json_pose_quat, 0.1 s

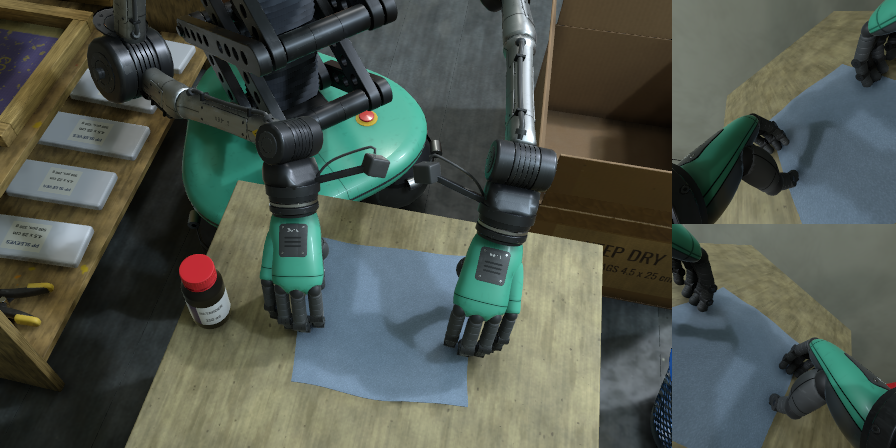R 547 -243 530, 6 7 -100, 81 -59 1, 40, tips 15 19 124, 21 74 125, 4 74 125, -12 75 122, -27 77 109. L 669 -104 530, -5 -7 -100, -70 71 -1, 40, tips 15 -19 124, 21 -74 126, 4 -74 125, -12 -75 122, -28 -77 109. Camera 945 -433 1312, -51 29 -81, 52 86 -2
{"right": {"position": [0.547, -0.243, 0.530], "rotation": [0.019, -0.890, -0.454, -0.045], "gripper": 0.040, "thumb": [0.015, 0.019, 0.124], "index": [0.021, 0.074, 0.125], "middle": [0.004, 0.074, 0.125], "ring": [-0.012, 0.075, 0.122], "little": [-0.027, 0.077, 0.109]}, "left": {"position": [0.669, -0.104, 0.530], "rotation": [0.034, 0.377, -0.925, 0.021], "gripper": 0.040, "thumb": [0.015, -0.019, 0.124], "index": [0.021, -0.074, 0.126], "middle": [0.004, -0.074, 0.125], "ring": [-0.012, -0.075, 0.122], "little": [-0.028, -0.077, 0.109]}}

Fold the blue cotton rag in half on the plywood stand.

{"right": {"position": [0.546, -0.242, 0.524], "rotation": [0.024, -0.890, -0.454, -0.041], "gripper": 0.037, "thumb": [0.015, 0.022, 0.124], "index": [0.021, 0.072, 0.125], "middle": [0.004, 0.072, 0.126], "ring": [-0.012, 0.072, 0.122], "little": [-0.027, 0.074, 0.109]}, "left": {"position": [0.668, -0.103, 0.523], "rotation": [0.037, 0.377, -0.925, 0.020], "gripper": 0.035, "thumb": [0.016, -0.023, 0.124], "index": [0.021, -0.070, 0.126], "middle": [0.004, -0.072, 0.126], "ring": [-0.012, -0.072, 0.122], "little": [-0.028, -0.074, 0.109]}}
